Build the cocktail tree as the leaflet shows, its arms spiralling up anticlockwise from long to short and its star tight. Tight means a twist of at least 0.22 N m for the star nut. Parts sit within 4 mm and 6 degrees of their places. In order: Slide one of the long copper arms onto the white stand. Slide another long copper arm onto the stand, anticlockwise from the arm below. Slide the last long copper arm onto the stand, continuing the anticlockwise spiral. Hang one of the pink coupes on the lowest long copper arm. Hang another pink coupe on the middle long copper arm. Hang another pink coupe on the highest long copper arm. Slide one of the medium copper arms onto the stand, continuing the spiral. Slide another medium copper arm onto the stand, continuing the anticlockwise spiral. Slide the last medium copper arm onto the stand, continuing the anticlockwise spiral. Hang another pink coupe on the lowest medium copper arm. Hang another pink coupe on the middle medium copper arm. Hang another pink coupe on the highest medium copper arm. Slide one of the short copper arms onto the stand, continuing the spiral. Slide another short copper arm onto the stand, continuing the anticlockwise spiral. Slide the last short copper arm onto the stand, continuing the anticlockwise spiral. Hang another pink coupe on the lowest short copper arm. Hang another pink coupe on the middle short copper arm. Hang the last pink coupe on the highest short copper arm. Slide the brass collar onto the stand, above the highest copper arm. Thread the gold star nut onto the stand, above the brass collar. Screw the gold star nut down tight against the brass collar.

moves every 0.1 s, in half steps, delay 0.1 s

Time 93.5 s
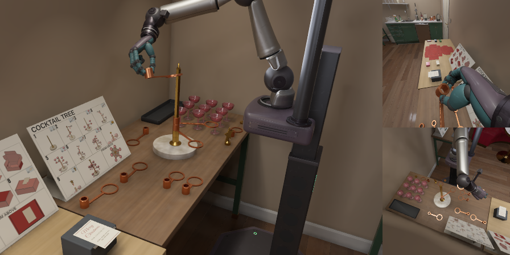C524 R470576542536582455421500438021t514529623i523567625m505563625r489543556l478542551e556509580

R539482611502500499500
R539490613
R539496613
R539498613
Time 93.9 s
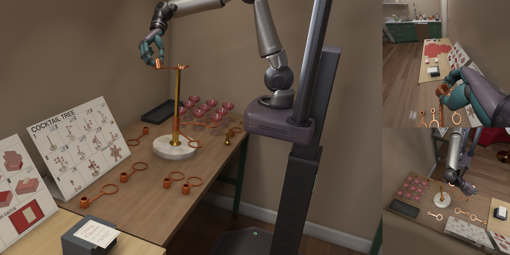C524 R475574558536582455421501439021t514529623i523567625m505563625r489543556l478542551e560508583

R537498615
R537498615502502499500e498506524
R534498616e495508526
R534500616e493512529
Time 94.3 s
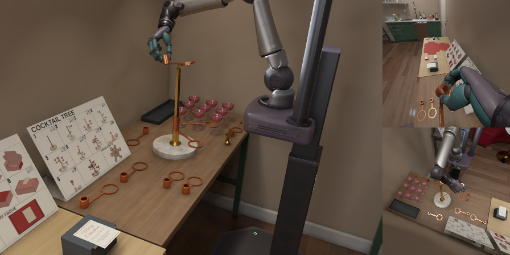C524 R481574577536582456421501439021t514529623i523567625m505563625r489543556l478542551e561508587

R534502616t506527489i498484495
R533502612
R533500604
R532504591
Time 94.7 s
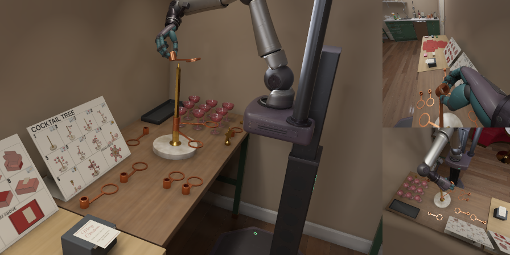C524 R487574597535582456420502440020t514529623i523567625m505562625r489543556l478542551e560510593

R529508580
R523514564
R518516550
R512514534
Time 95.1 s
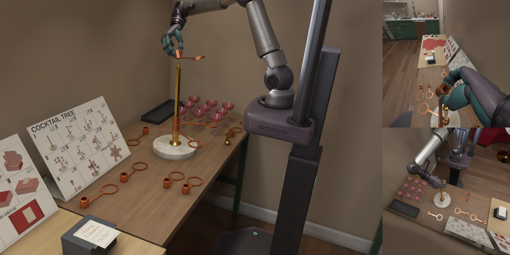C524 R491576612536582456420502440020t515529623i523567625m505562625r489543556l478542551e559513600

R509510521
R505504512502500499500
hold
hold
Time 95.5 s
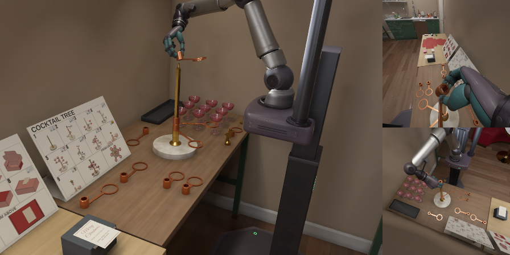C524 R493578616536582456420502440020t515529623i523567625m505562625r489543556l478542551e558514602

R502498499
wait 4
R502498499
hold
hold
R502498499501500502500t505527490m501488495
R502498499503500503500
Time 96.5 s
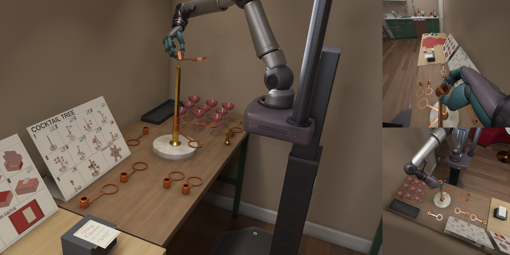C524 R493578616536583456420503440020t515529623i523567625m505562625r489543556l478542551e558514601

R502498499507498506500
R504498499511498507500
R504498499515496512500
R505498497517494513500
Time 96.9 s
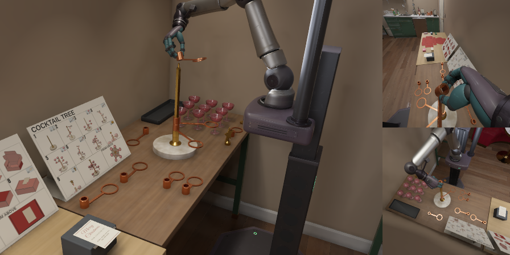C524 R492578616534585459421502439020t515529624i524567625m506562625r489543556l478542551e559513600

R503498497519494515500
R501498496519494515500
R503496497518494517500
R503496497518494517500
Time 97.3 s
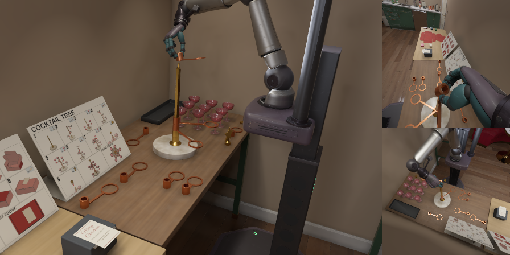C524 R492579616528591469423502437020t516529624i524567625m506562625r489543556l478542551e562510597

R505496497518494517500
R505498497519494515500
R505498497517496515500
R504496499514496512500
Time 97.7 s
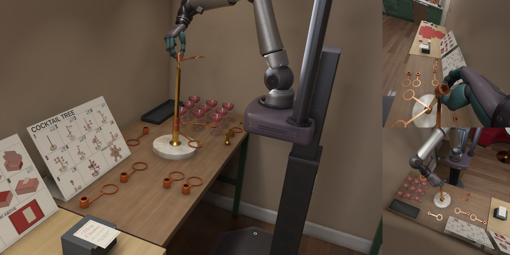C524 R492579616519596480425501434020t516529624i524567625m506562625r489543556l478542551e567508593

R504496499510498509500
R504496501507498506500
R502498499505498503500t502527489i498483494
hold
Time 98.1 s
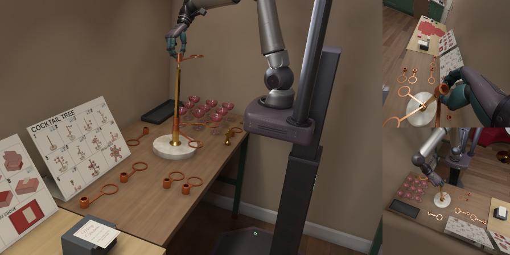C524 R492579616514598486426501433020t516529624i524567625m506561625r489543556l478542551e569506591

hold
R502496500500500500500
hold
hold
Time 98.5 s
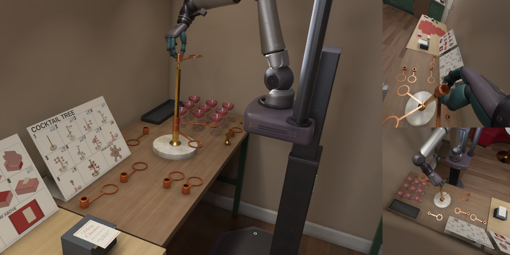C524 R492579616513598488426501433020t516529624i524567625m506561625r489543556l478542551e570506590

R504498501501500502500
R504500499505500503500
R504502499509500506500
R505504497512498509500
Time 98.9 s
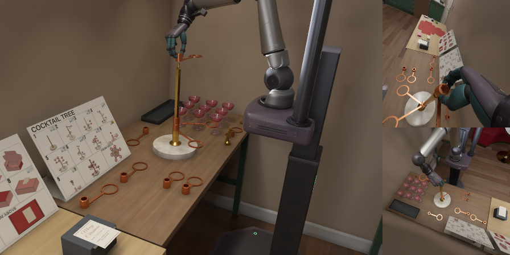C524 R492579616512599488426501433020t516529624i524567625m506561625r489543556l478542551e570506590

R504510499512498509500
R504516499510498509500
R502520499507500506500
R500524498
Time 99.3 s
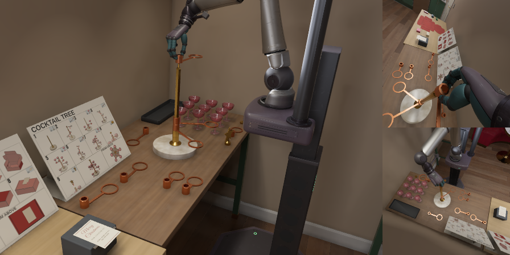C524 R492581616507600494427501432020t516529624i524567625m506561625r489543556l478542551e572504588

R502520499
R502516499
hold
hold
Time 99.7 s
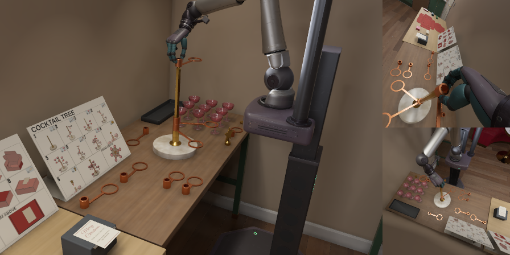C524 R492585616506600496426501432020t516529624i524567625m506561625r489543556l478542551e572505588

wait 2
R501498502
R501498504
R501502504
R501504502
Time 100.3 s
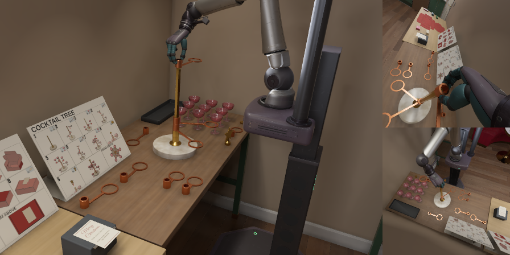C524 R492585617506600496426501432020t516529624i524567625m506561625r489543556l478542551e572505589

R502508500
R502510500
R502512500
R502512500
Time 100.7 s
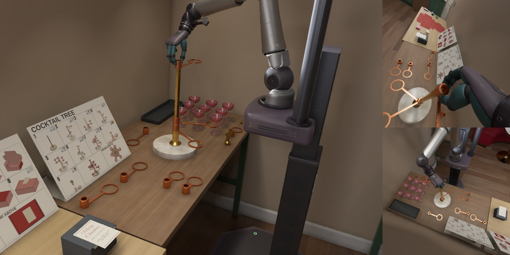C524 R492587617506600496426501432020t516529624i524567624m506561625r489543556l478542551e571505589

R504514501
R504516501
R502518500
R502520500
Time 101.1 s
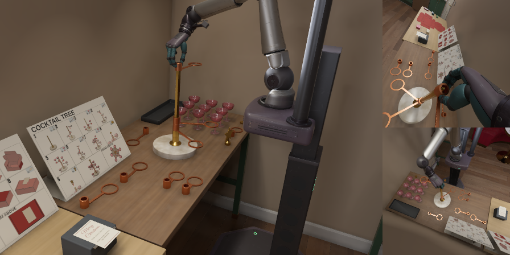C524 R492590617506600495426501432020t516529624i524567624m506561625r489543556l478542551e571505590

R502520500
R502522500
R502522500
R502520500
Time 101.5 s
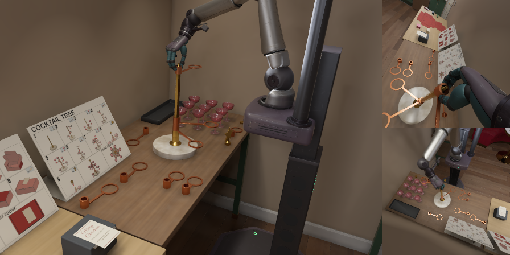C524 R492594616506600496427501432020t516529624i524567624m506561625r489543556l478542551e569506591

R502516500
R502514500
hold
hold
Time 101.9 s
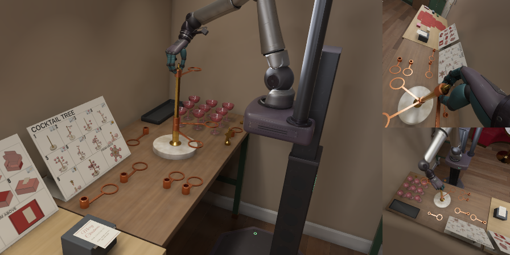C524 R492597616506600496427501432020t516529624i524567624m506561625r489543556l478542551e569506591

hold
hold
R502500500499500498500
R501500502495500495500t501527490m499490495
R499500504490500491500
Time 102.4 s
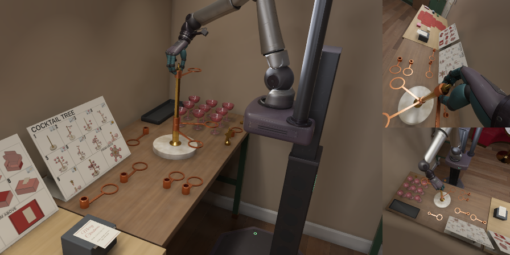C524 R492597616506600495427501432020t516529624i524567624m506561625r489543556l478542551e569506592

R499500506485500486500e468516519
R499500506480500480500e459522524
R498500508477500478500
R498502508473500475500
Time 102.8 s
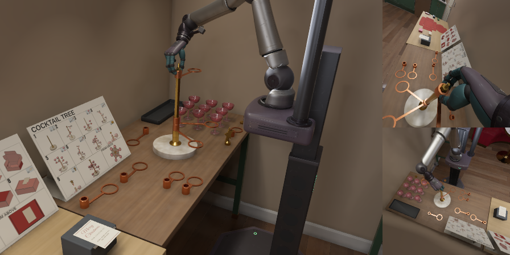C524 R492598617516597484427501432020t516529624i524567625m505561624r489543556l478542551e562510596

R499504506473500475500
R499504506472500474500
R500504506473500475500
R501504504475500475500
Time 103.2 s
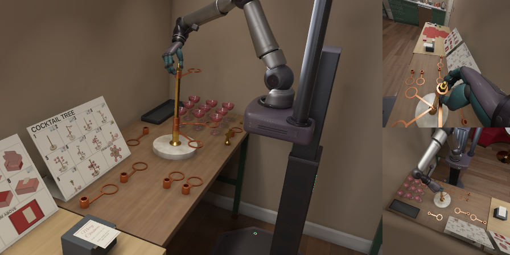C524 R491598617528592471427501432020t515529624i525567625m505560623r489543556l478542551e557514601

R503504503479500478500m501491497
R504504501482500483500
R506504501486500488500
hold
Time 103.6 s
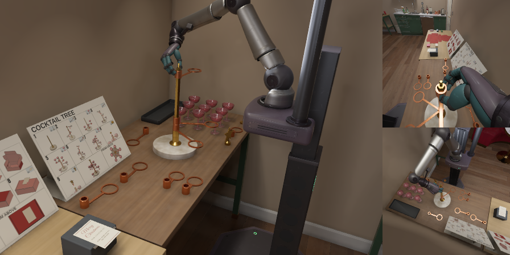C524 R491598617538583460427501432020t515530624i525567625m506561624r489543556l478542551e551521607

hold
hold
R507504498499500498500
R505506497
R505510497i496482494m500491497
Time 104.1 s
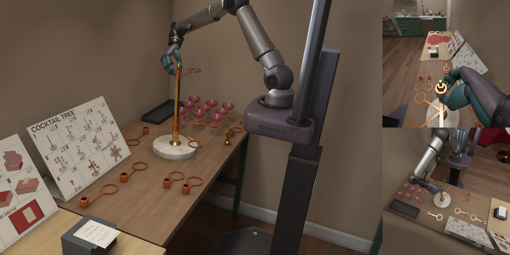C524 R491598617539583459427501432020t515530624i525567625m506561624r489543556l478542551e550521607

R505516497
R505524495
R505534495
R505544495
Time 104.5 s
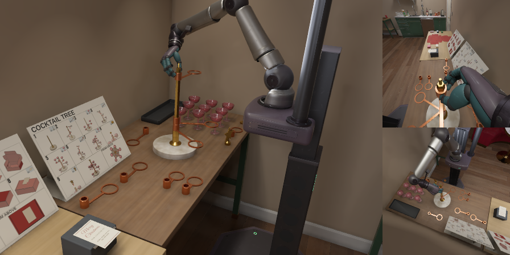C524 R491602617539583459427501432020t515530624i524568625m506561624r489543556l478542551e550522608

R505554495
R505564495
R505570495
R503576495
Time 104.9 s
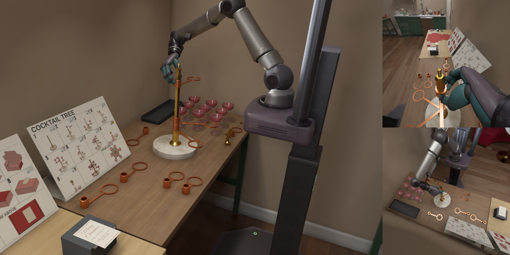C524 R491612617539582459427501432020t514530624i523568625m506561624r489543556l478542551e547526611

R503578495e469538517
R503578497t505526490i498482493
R503578497
R503576497
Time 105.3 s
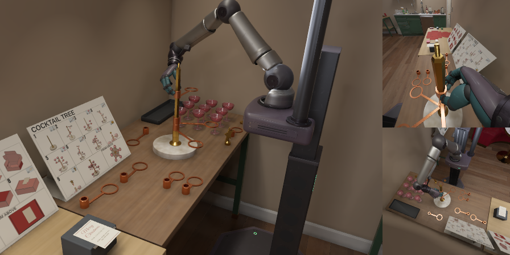C524 R491623617539582459427501432020t513530623i524567625m506561624r489543556l478542551e544530613

R505574497
R505570497
R505564495
R505554495
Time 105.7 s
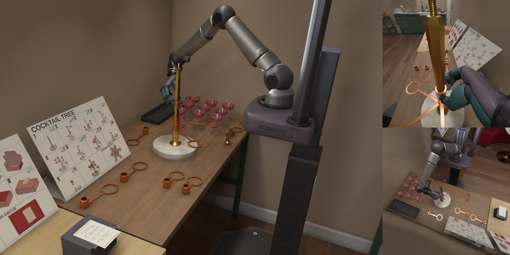C524 R491636617539582459427501432020t514530623i524567624m507561624r489543556l478542551e540537616

R505544495
R505532497
R505522497
R505516497
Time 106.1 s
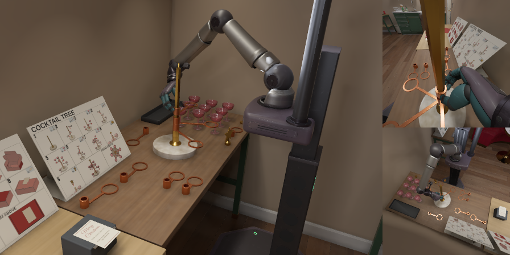C524 R491643617539582459427501432020t514530623i524567624m507561624r489543556l478542551e538542619

R505514495t506526490i497482494
R505514497
R505512497
R505508497
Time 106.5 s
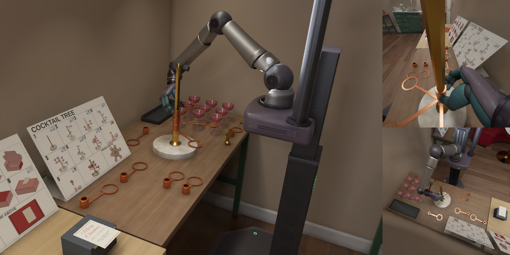C524 R491646617539582459427501432020t515530624i523568625m507561624r489543556l478542551e537543619

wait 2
Rt502514496i499490497m500496498
Rt499500500i500499500m500499500
Rt500498500i500502500m500502500
Rt500496500i500504500m500505500
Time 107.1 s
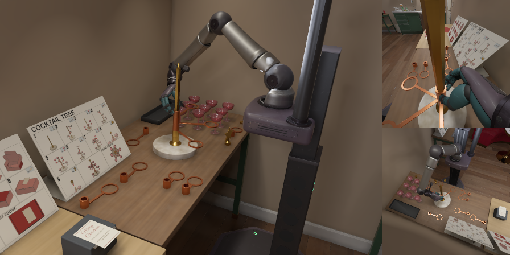C524 R491646617539582459427501432023t515528624i524569625m507562624r489543556l478542551e537543619

R505502497t500489500i500511500m500514500r500499502l500499501
Rt501475500i500524500m500525501r501497503l501497503
Rt500481500i500517500m500521501r500498506l500499504
Rt500489500i500507500r500499504l500499503
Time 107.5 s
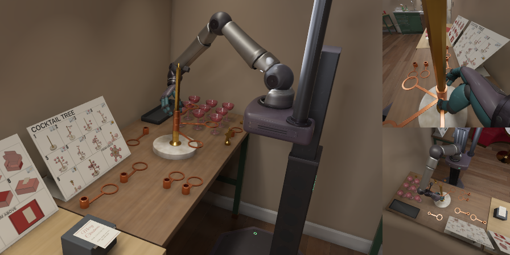C524 R491647617540582459427501432057t515511624i524586625m507581625r490541558l478540553e537544619

Rl500501504
Rr500500502l501499504
Rr500500502l501499504
Rr500500502
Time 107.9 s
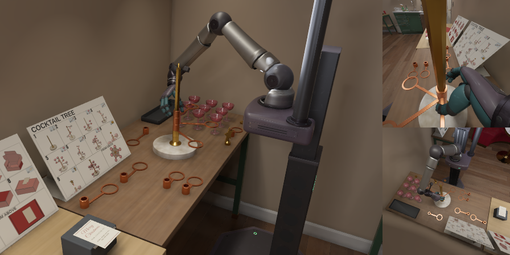C524 R491647617540582459427501432067t515506624i524588625m507588625r490540564l479539559e537544619

Rr500500502
Rr500500502
Rr500500502
hold
Rt500495500i500505500m499505500
R499494506t500486500i500514500m499514500
R495490513500502500500e496504499
R487482526500504502500m500508500e498506501
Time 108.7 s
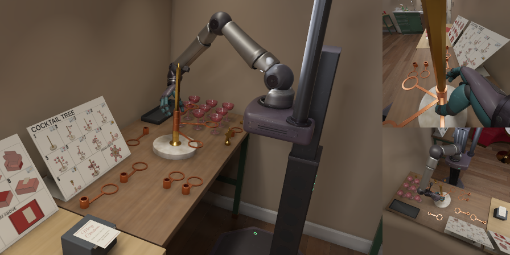C524 R491646617540582459427501432086t515497625i524598626m506597625r490540566l479539559e537544620

R482476537501506502500
R475466556503508505500
R476458568505512505500
R496458571507520506500
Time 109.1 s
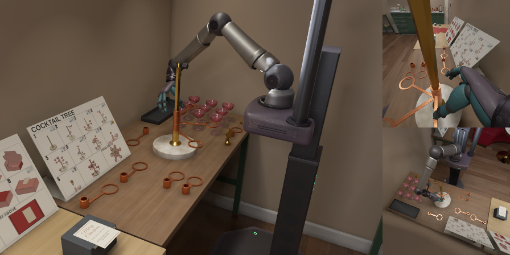C524 R487642624537583458424500435095t515492624i524602625m506601625r490540566l479539559e538545621

R520462565510530509500
R545472557512536509500
R560480548513540507500
R566486542513540507500
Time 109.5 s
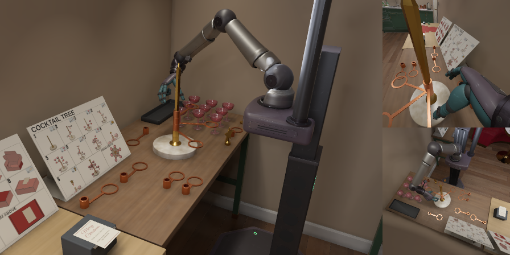C524 R489637635527586458416500446095t515492624i524602625m506601625r490540566l479539559e543539623

R568488540515540506500
R569490538515540506500
R571490537515540504500e548450481
R573490537515540504500
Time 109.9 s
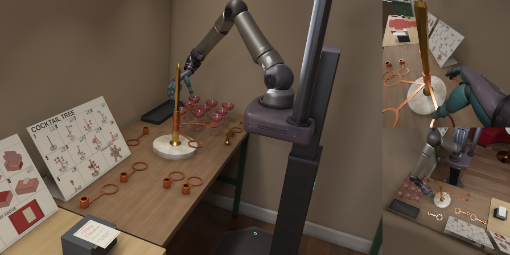C524 R501635643512591460404500470095t515492624i524602625m506601625r490540566l479539559e556527621

R571486537516540502500
R571486537516540502500
R569486536516540502500
R567490536515540500500
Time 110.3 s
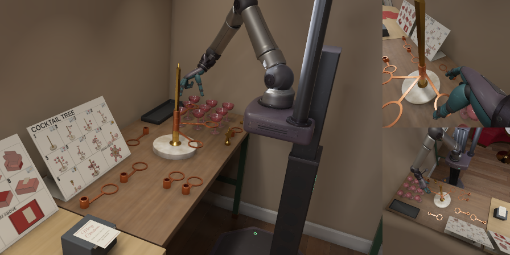C524 R511633649503594466400500491095t515492624i524602625m506601625r490540566l479539559e562521618

R561494534515540498500
R556498531513540497500
R552502530513540497500
R551506528513540497500
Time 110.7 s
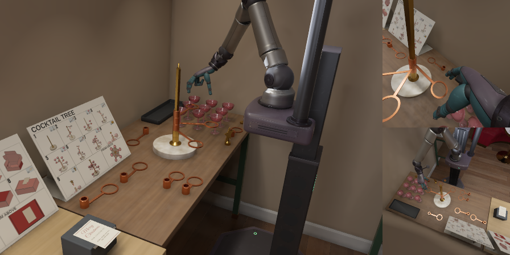C524 R522632656496597475402500518095t515492624i524602625m506601625r490540566l479539559e570515613

R547512525513540497500
R544516522511542497500
R543520519512542495500
R537522518510542494500
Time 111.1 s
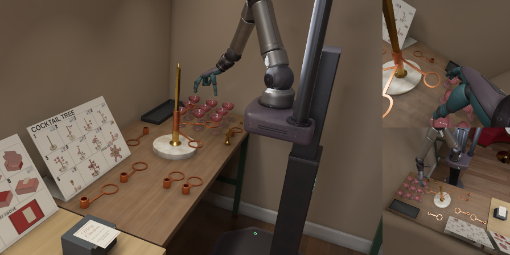C524 R529634660493598482408500538095t515492624i524602625m506601625r490540566l479539559e573513611

R535526517510542494500
R531530516508542494500e496502501
R531530516508542494500e489504503
R529532514508540494500
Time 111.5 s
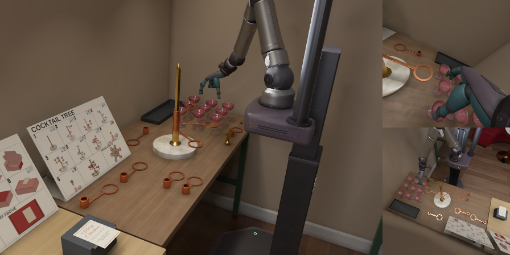C524 R535639664492599490422500562095t515492624i524602625m506601625r490540566l479539559e573513611

R531532514506540493500
R531532514506542491500
R531532514506542491500
R531534516506542491500
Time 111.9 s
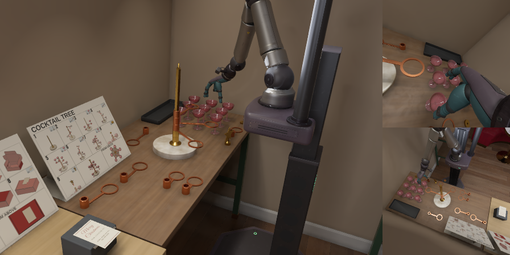C524 R540645667495600495439501579095t515492624i524602625m506601625r490540566l479539559e567515611

R529538516506542491500
R527552515506536493500
R522564512503530495500e387572498
R514568510503520497500e391580499
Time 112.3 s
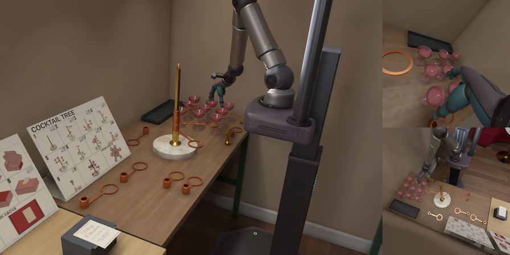C524 R545651669498600498457501590095t515492624i524602625m506601625r490540566l479539559e556519610

R507560506e406578496
R502546500502504499500e433562497
R502530499e453544496
R502518499e472526497
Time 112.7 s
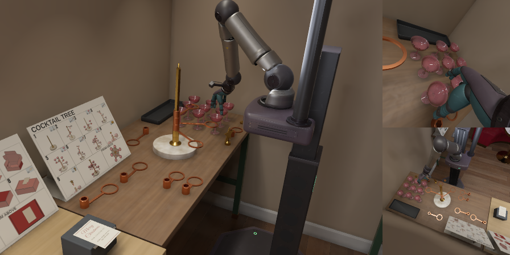C524 R546662671500600500465500594095t515492624i524602625m506601625r490540566l479539559e540532611

hold
hold
hold
R500498498
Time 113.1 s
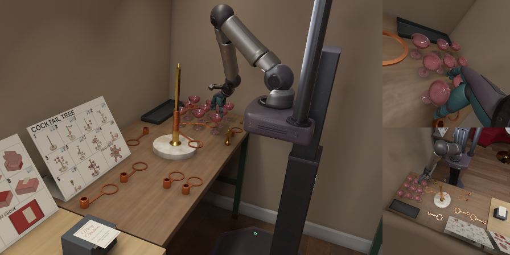C524 R546664671500600500465500594095t515492624i524602625m506601625r490540566l479539559e537536610

hold
R500500498
R500506498
R500512500
R500520500
R500526500
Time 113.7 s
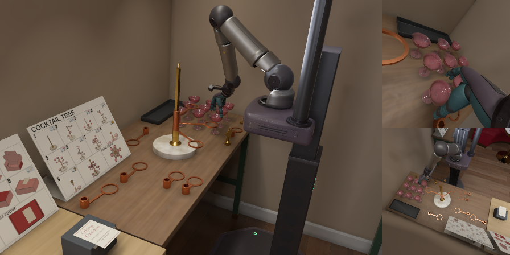C524 R546665671500600500465500594095t515492624i524602625m506601625r490540566l479539559e536536610

R500528498
R500524498
R501520496
hold
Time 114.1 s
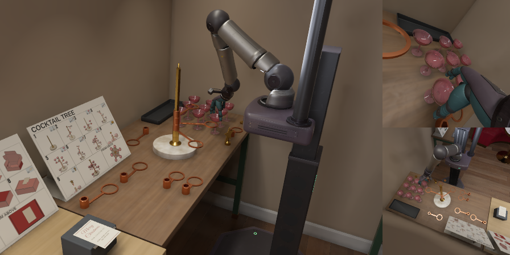C524 R546670670500600500465500594095t515492624i524602625m506601625r490540566l479539559e532542612

R502506499
hold
hold
hold
Rt500506500i500494500m500495500
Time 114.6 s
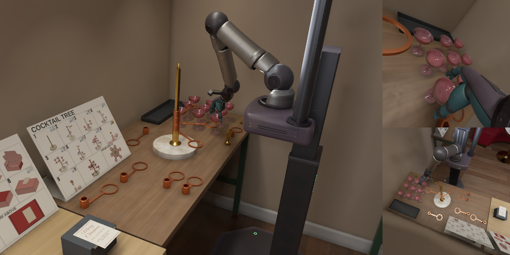C524 R546671670500600500465500594095t515492624i524602625m506601625r490540566l479539559e532543612

hold
Ri500495500m500495500
Rt500504500i500495500m500495500
Rt500506500i500495500m500495500
Ri500495500m500495500
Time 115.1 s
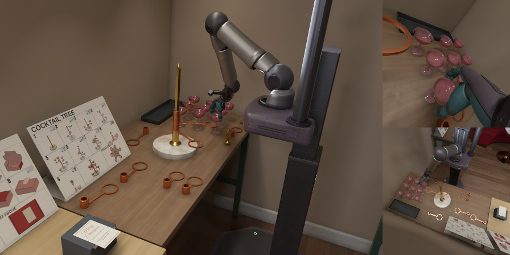C524 R546671670500600500465500594078t515500624i524592625m506593625r490540566l479539559e532543612

Rt500505500i500495500m500495500
Rt500505500i500495500m500495500
Rt500505500i500495500m500495500
Rt500501500i500499500m500495500
